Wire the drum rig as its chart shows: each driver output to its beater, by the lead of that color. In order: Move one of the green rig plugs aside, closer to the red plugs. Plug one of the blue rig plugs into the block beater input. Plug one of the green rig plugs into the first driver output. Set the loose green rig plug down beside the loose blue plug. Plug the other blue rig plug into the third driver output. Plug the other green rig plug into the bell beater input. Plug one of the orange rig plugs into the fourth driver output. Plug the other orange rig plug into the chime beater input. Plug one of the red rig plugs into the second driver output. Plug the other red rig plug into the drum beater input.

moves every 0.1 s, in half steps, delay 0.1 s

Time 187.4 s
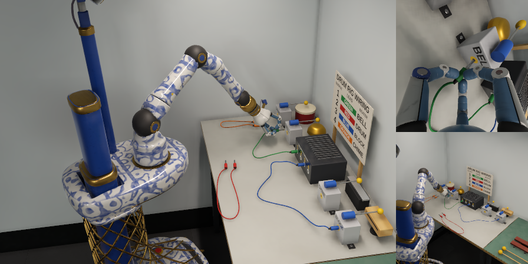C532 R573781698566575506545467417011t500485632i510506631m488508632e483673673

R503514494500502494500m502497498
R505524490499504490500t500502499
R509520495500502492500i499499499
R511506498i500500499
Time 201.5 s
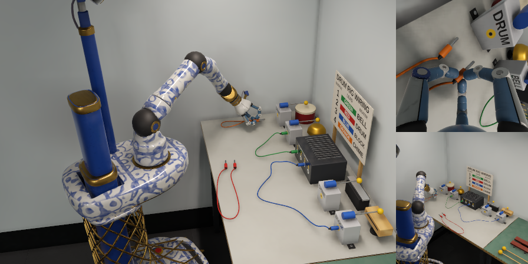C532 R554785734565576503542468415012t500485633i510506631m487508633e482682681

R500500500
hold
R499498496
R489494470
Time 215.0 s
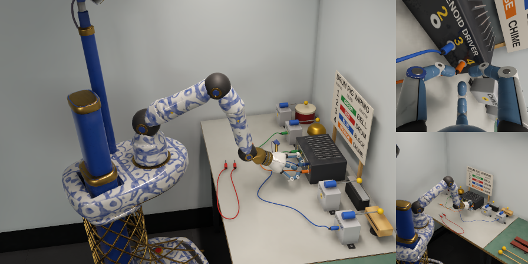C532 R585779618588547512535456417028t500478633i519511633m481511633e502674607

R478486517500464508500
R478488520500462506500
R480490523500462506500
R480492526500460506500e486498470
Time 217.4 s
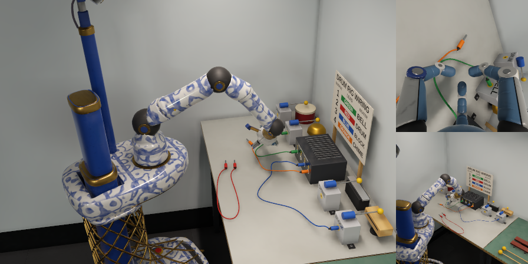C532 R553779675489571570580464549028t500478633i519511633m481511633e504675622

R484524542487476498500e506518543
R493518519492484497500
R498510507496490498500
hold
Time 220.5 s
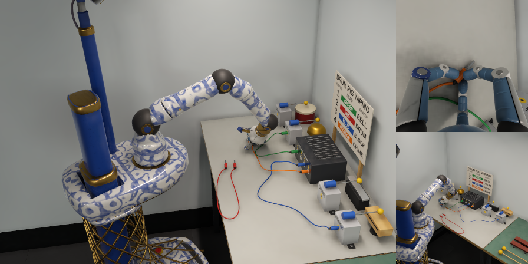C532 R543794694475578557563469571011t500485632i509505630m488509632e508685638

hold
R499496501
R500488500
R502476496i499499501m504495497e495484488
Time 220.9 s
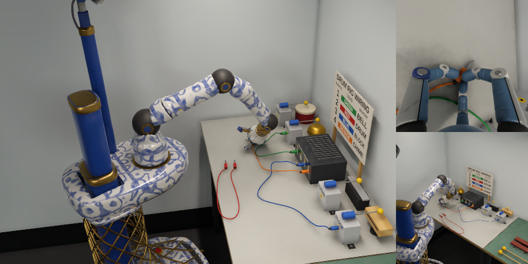C532 R543794694474578557563469571009t500485632i507504628m489509632e508685638

R502466493t500503499i501500502m503496498
R503460492i501501502m502496498
R503464494
R502478496i502501501m501497498
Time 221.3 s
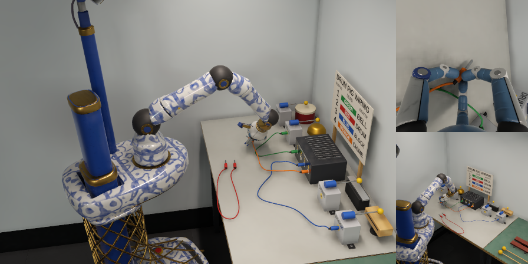C532 R543787693475578558563468571009t500485633i507504630m489509633e506681637

Rt500502499
R500498500
Rt500501499i502501501m501498499
R499498496500502500500m500498499
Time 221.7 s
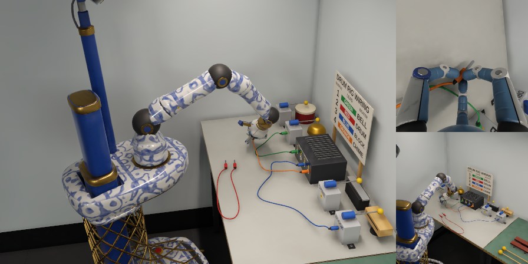C532 R543785693474578558563468571010t500486633i509505630m488509633e505679636

R497494470501508499500i501501501
R492488440503514500500m501498498
R490482415501524501500t500502499i499500500m503497498
R489478405501530501500e474454432
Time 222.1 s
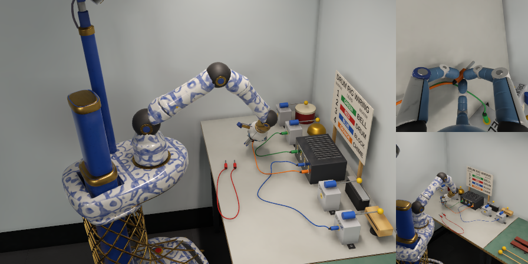C532 R542783684479577560569468565012t500486632i510506631m488509632e504676632

R489476402501532501500e469454431
R491476403501534501500e468458438
R492478410501536501500e466462445
R494482416501536501500
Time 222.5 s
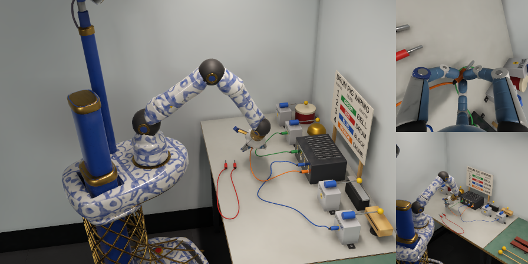C532 R541778664495576565583467546011t500485632i509506631m488509633e498666618

R498484421501536501500
R500484422500536500500
R501486426500536500500
R504488429501536501500
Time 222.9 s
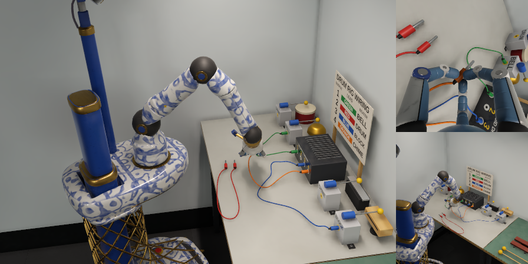C532 R541775646512576564592467522011t500485632i509506631m488509633e491660609

R505492431501536501500
R508494431501536499500e473488468
R509494432501536499500e476490468
R512496433500536500500e479492473
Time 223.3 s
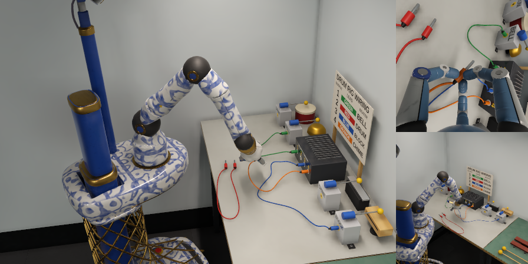C532 R543773631529575560594467496011t500485632i509506631m488509633e485656603

R515498433500538500500m503498498
R516500431500536500500
R520502430499536499500
R522506432500536497500
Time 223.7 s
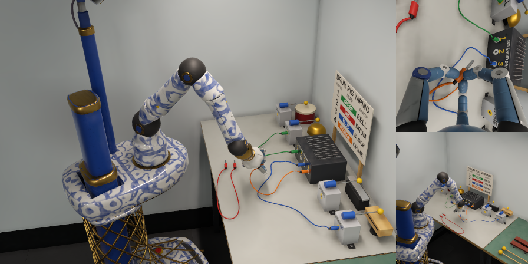C532 R546773616544575550590467471011t500486632i509506631m488509633e481655598

R525508432501538499500
R530508429500538500500m502498499
R536510430499538499500
R540512428499536499500
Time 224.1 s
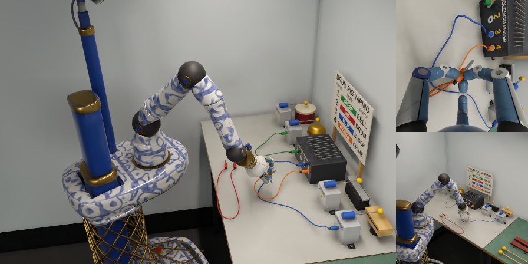C532 R552774601556574537578467448011t500486632i509506631m488509633e481657594

R547512433499536499500t500501499
R557514441499538499500
R570514450500538497500i501500501m501498499
R580514460499536496500
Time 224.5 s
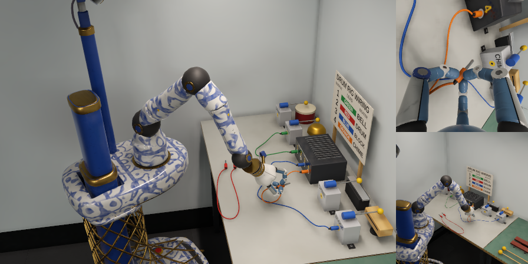C532 R563778587565573521561467428011t500486632i509506631m489509633e484661591

R585514474497532497500
R583512487499528499500
R567506493499520499500t500501500
R547502498499512499500
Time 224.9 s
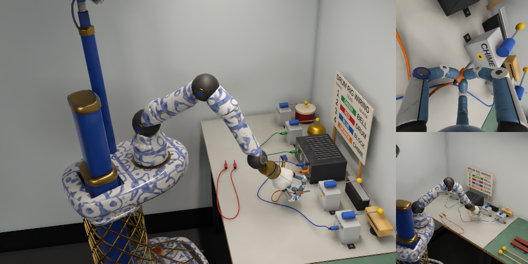C532 R579780581568573509546466418011t500486632i510506632m488509633e492668592

R525500501
R513500502499502499500
hold
Rm500498499
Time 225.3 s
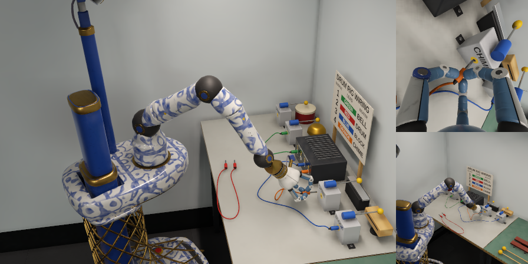C532 R585781581569572504541466415011t500485633i510506632m488509633e495671593

hold
hold
hold
hold
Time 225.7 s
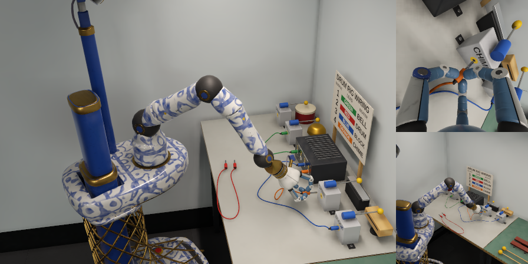C532 R585781581569572504541466416012t500485633i510506632m487509633e495671594

Rm502499499
R504506496
R512516486499496499500
R515520487499494499500
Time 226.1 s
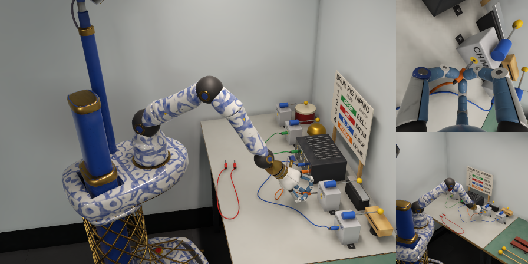C532 R586781580569572504541465416011t500486633i510506632m488509633e495671594

R512512492
R510502499
R511502498
R511504498m501498499
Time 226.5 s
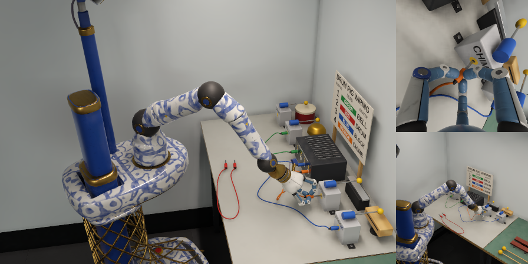C532 R589784579570572506543465417011t500486633i510506632m488509633e496675591

R510502499
R507496502
R504498502
hold
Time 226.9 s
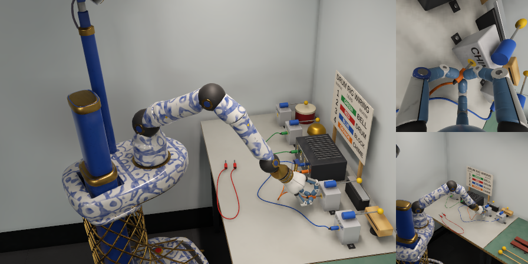C532 R590784579570572505543465417011t500485633i510506632m488509633e497677590

hold
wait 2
R503498500
R506498500m501499499
Rt500501500m500499500
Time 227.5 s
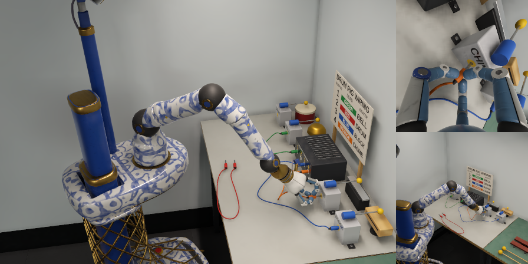C532 R591784579570572505543465417011t500485633i510506632m488509633e497677590

Rt500499500m499500500
Rt500498500i501501500m499501500
Rt500497500i502501500m498501500
Rt500497500i503502500m497502500
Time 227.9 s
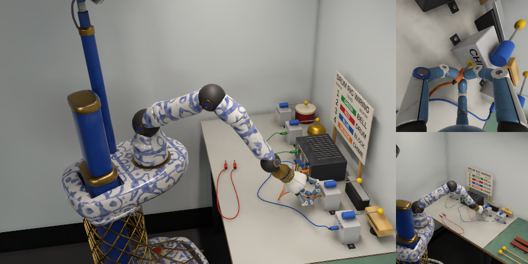C532 R591784579570572506543465417013t500485633i510506632m487509633e497677589

Ri504503501m498500500
Ri504502501
R500502503501500499500t500499500i504502501m499500500
R500506503504498486500t500498500i503502500m498500500
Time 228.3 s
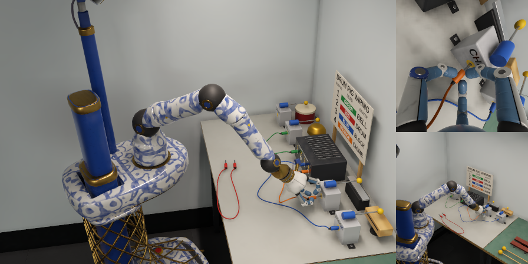C532 R591784579570572506543465417019t500482633i514508632m484510633e497677589

R499506501504498472500
R497506497503500465500t500497500i503502500m497501500
R497506494502500463500
R497508494503500462500
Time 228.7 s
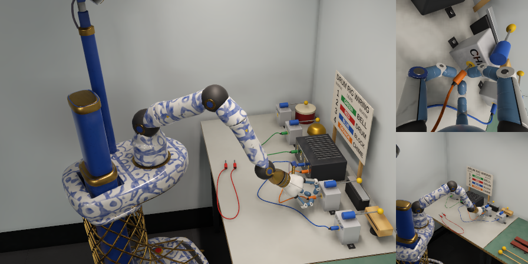C532 R591785579578562508539461416023t500480633i517510633m483510633e500680592

R496506496503500462500
R496504496501500472500
R497502497501500483500
hold
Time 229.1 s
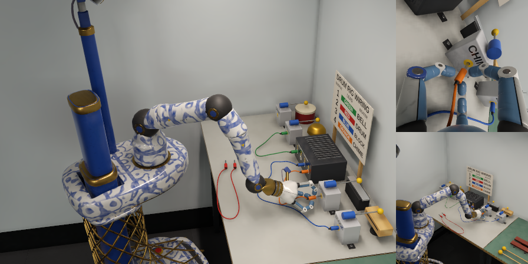C532 R591785578591540509528454416028t500478633i519511633m481511633e502688589

hold
hold
R496504501
R493506501t500501500i499499500m501499500
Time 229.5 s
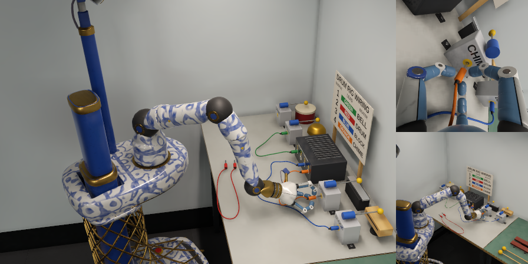C532 R591785578593536509526453416028t500478633i519511633m481511633e502689588

R486506499
R483504499
R489500499
hold
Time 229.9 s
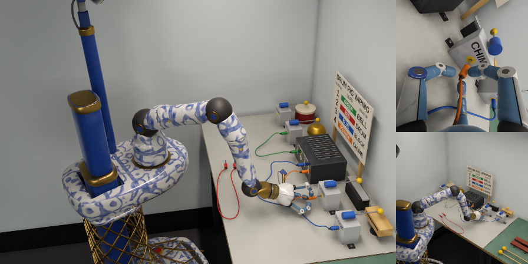C532 R588787578593536509526453416026t500479633i518510633m482510633e502689587

hold
Rt500503500i497499500m503499500
Rt500508500i495497500m505497500
Rt500505500
Rt500504500i495497500m505497500
Rt500504500i495497500m505497500
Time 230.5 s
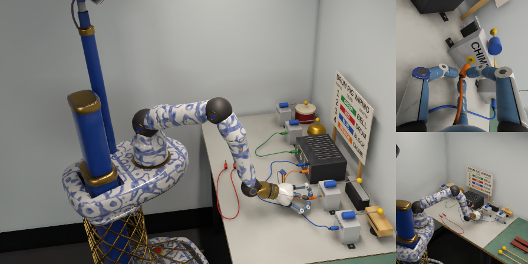C532 R588787578593536509526453416016t500485633i514508633m486508633e502689587

Rt500502498i497498497m504498497
Rt500504497i495497495m506497495
Rt500502498i496498496m504498496
Rt500504498i495497497m505497497
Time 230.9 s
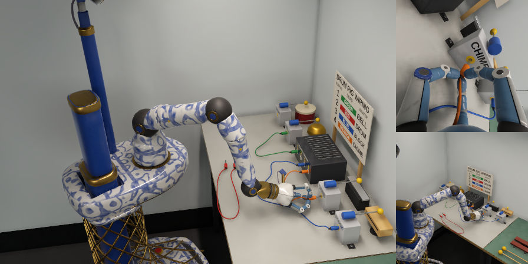C532 R588786578593536509526453416010t500487632i511506632m489506632e502689587

R500496500i494497498m506497497
R501492499t500505498m506496496
R503490500t500506497i493496497m507496495
R506492500t500506496i493496495m508496494
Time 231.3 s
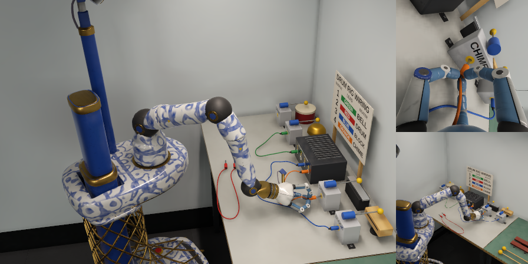C532 R588786578593536509526453416009t500487632i511506632m489506633e502689587

R508496500t500506496i493495495m509495493
R514498501t500507495i492495494m510495492
R513498502i491494494m511494492
Rt500508495m511494491
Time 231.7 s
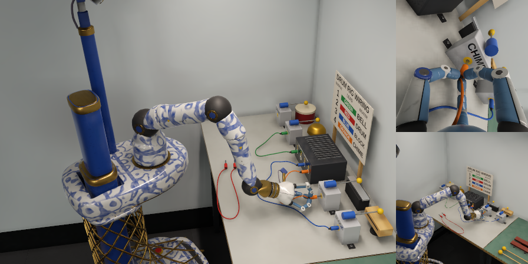C532 R589785578593536509526453416009t500488632i510506632m489506633e502688587

Ri490494494m512494491
R508500500t500509494i490494493m513493490
R510500502i489493492
R517500504
R524500505
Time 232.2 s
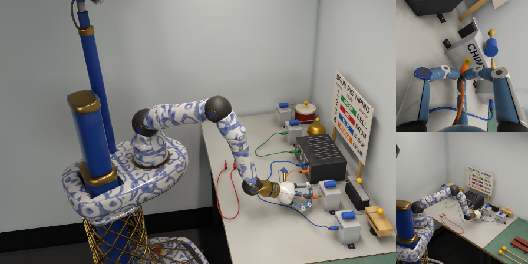C532 R589785578593536509526453416009t500487632i510506632m489506633e502688588

R527500506
R531500504t500510494m514493490
R532500503t500511493i487492490m515492489
R530502503t500513492i485491488m517491486
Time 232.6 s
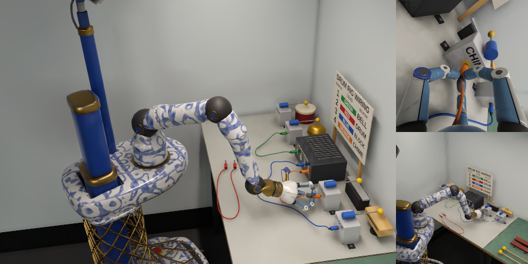C532 R592784578593536509526453416009t500487632i510506631m489505632e502689588

hold
hold
R521500502i484491488
R527500503
Rm518491486
